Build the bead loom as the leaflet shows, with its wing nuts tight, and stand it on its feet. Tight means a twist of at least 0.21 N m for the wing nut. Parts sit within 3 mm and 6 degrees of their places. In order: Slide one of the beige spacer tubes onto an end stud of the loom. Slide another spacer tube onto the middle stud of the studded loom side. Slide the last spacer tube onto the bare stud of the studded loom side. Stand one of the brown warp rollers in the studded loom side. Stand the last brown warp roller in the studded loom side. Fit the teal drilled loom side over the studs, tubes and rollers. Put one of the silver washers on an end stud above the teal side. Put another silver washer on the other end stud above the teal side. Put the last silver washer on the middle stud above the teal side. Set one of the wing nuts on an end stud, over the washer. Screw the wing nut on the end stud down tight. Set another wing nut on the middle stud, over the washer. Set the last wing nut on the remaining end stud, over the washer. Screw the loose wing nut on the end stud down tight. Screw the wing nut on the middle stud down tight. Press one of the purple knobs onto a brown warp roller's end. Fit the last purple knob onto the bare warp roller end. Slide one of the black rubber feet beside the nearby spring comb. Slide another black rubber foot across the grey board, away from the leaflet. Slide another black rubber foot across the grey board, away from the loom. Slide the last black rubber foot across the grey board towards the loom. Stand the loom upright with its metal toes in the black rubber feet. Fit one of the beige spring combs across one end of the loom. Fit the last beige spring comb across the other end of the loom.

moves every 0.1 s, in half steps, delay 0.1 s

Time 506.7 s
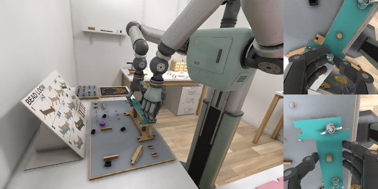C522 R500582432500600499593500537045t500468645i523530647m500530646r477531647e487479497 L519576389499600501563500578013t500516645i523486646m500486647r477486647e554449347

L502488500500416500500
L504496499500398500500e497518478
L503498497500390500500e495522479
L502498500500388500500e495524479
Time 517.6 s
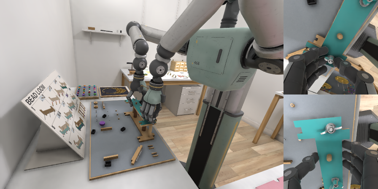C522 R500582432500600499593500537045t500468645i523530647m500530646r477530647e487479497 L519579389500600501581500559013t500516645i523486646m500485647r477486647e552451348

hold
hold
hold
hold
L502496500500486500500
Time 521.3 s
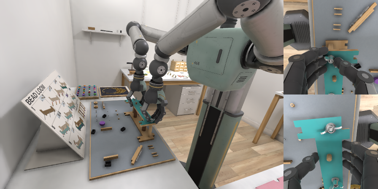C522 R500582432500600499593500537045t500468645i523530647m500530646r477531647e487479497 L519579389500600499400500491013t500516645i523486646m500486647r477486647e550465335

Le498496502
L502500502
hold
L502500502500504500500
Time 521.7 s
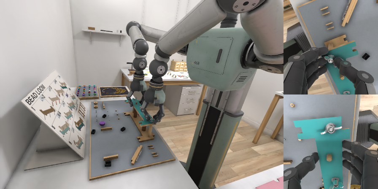C522 R500582432500600499593500537045t500468645i523530647m500530646r477531647e487479497 L519579389500600499400500508013t500516645i523486646m500486647r477486647e550465335

L502500502500528500500
L504500501500552500500
L504498501500564500500
L504498499500562500500
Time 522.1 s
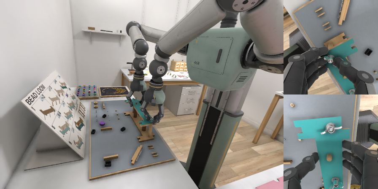C522 R500582432500600499593500537045t500468645i523530647m500530646r477531647e487479497 L519579389500600499406500534013t500516645i523486646m500486647r477486647e550463337

L502500500500540500500
hold
hold
hold
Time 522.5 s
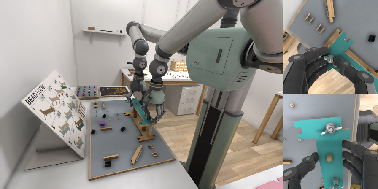C522 R500582432500600499593500537045t500468645i523530647m500530646r477531647e487479497 L519579389500600499417500555013t500516645i523486646m500486647r477486647e550462337

L504498499500528500500e503490505
L504498499502556500500e502484510
L502500500500566500500e503484512
L502500500500562502500e501488512
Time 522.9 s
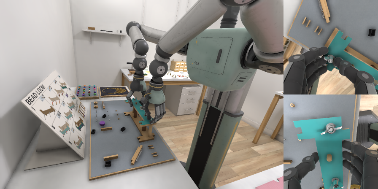C522 R500582432500600499593500537045t500468645i523530647m500530646r477531647e487479497 L519579389500600500430500571013t500516645i523486646m500486647r477486647e551460339

L504500499500538500500
L504500499500514500500
hold
hold
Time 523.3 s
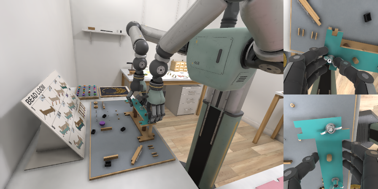C522 R500582432500600499593500537045t500468645i523530647m500530646r477531647e487479497 L519579389500600500453500588013t500516645i523486646m500485647r477486647e551458340

L502498500500528500500
L502498500500556500500
L502498500500566500500
L502498500500562500500
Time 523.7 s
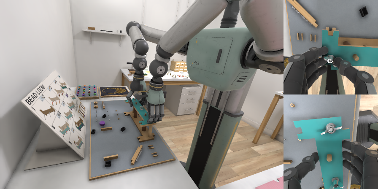C522 R500582432500600499593500537045t500468645i523530647m500530646r477531647e487479497 L519579389500600500472500596013t500516645i523486646m500485647r477486647e551457341

L502498498500538500500
L502500500500514500500
L502500500
hold
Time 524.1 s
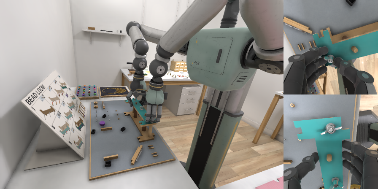C522 R500582432500600499593500537045t500468645i523530647m500530646r477531647e487479497 L520579389500600500502500600013t500516645i523486646m500485647r477486647e551456343

L502498500500504502500
L502498500500528502500
L502498500500554500500e503486514
L502498500500564500500e502484518
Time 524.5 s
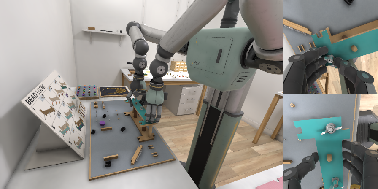C522 R500582432500600499593500537045t500468645i523530647m500530646r477531647e487479497 L520579389499600500516500599013t500516645i523486646m500485647r477486647e552454344

L502498500500560500500e501486516
L502498500500540500500
hold
hold
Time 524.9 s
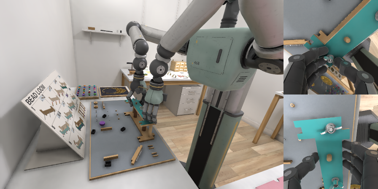C522 R500582432500600499593500537045t500468645i523530647m500530646r477531647e487479497 L520579389500600500548500588013t500516645i523486646m500485647r477486647e552452347

hold
L502500500500528500500
L502500500500556500500
L502500500500568500500
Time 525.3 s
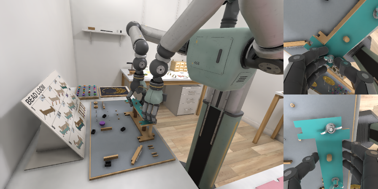C522 R500582432500600499593500537045t500468645i523530647m500530646r477531647e487479497 L519579389500600500561500580013t500516645i523486646m500485647r477486647e552451348

L502500500500564500500
L500500500500540500500
hold
hold
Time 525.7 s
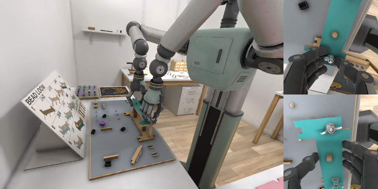C522 R500582432500600499593500537045t500468645i523530647m500530646r477531647e487479497 L519579389500600500585500553013t500516645i523486646m500485647r477486647e552449350

hold
L502498502502514500500
L502498502502530500500
L502498500500536502500
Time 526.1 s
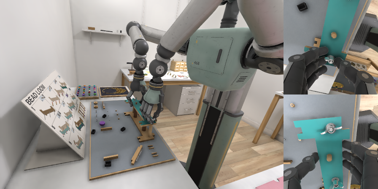C522 R500582432500600499593500537045t500468645i523530647m500530646r477531647e487479497 L519579389500600500587499550013t500516645i523486646m500485647r477486647e553449350

L502498500500532502500
L502498500500520500500
hold
L502500500
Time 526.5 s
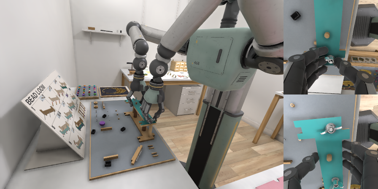C522 R500582432500600499593500537045t500468645i523530647m500530646r477531647e487479497 L519579389500600501596500530013t500516645i523486646m500485647r477486647e553448351

hold
L502500500500498500500
L502498500500488500500
L502494500500476500500e502498498
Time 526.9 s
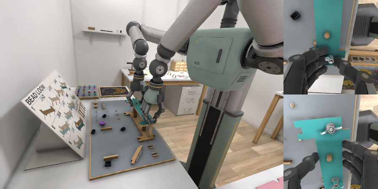C522 R500582432500600499593500537045t500468645i523530647m500530646r477531647e487479497 L519579389500600501595499531013t500516645i523486646m500485647r477486647e553448351

L502486500500468500500
L504478499500464500500
L504478499500454500500
L504480499500438500500
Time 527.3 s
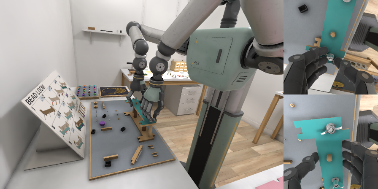C522 R500582432500600499593500537045t500468645i523530647m500530646r477531647e487479497 L519576389500600501584500554013t500516645i523486646m500485647r477486647e554447350

L504488499500416500500
L502496500500398500500
L502500500500390500500e493522479
L502500500500388500500e494520481
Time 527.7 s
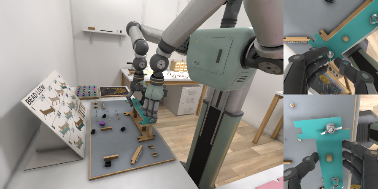C522 R500582432500600499593500537045t500468645i523530647m500530646r477531647e487479497 L519574389500600501522499597013t500516645i523486646m500485647r477486647e554451344

L502498500500388500500e495522479
L502498500500388500500
L502498498498388500500
L502500498498388500500
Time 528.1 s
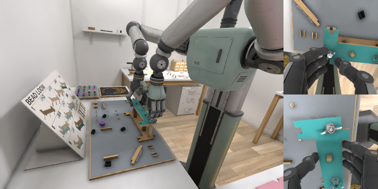C522 R500582432500600499593500537045t500468645i523530647m500530646r477531647e487479497 L519574389499600500442500582013t500516645i523486646m500485647r477486647e553456339

L504500499500388500500e494524483
L502498500500388500500e497522484
L502498500500386500500e497524484
L502498500500388500500e497526484
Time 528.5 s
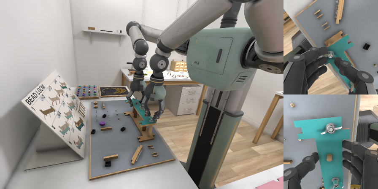C522 R500582432500600499593500537045t500468645i523530647m500530646r477531647e487479497 L519574389500600500402500521013t500516645i523486646m500485647r477486647e553459336

L502498500500388500500e497526484
L504502499500394500500e495526487
L504504499500414500500e494522491
L502506500500438500500
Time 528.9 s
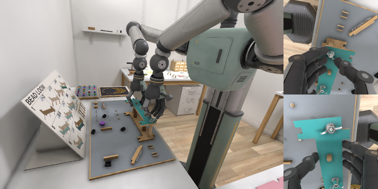C522 R500582432500600499593500537045t500468645i523530647m500530646r477531647e487479497 L519574389500600500421500439013t500516645i523486646m500485647r477486647e552466332

L502512500500466500500
L502518500
L502520498
L502516500500506500500
